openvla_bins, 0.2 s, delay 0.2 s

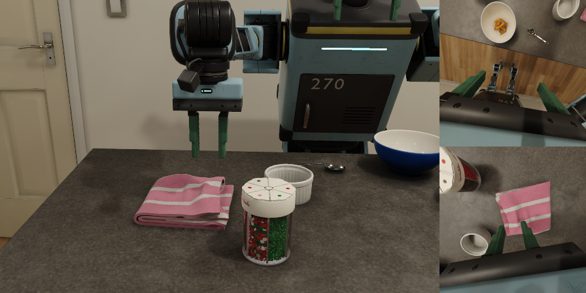R -19 6 758, 0 95 31, -100 -3 8, 34. L 318 -288 968, 0 94 35, -100 -2 5, 110. Camera 1291, 0 -94 -35

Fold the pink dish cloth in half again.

124 150 137 131 131 127 86 128 128 128 128 128 128 255
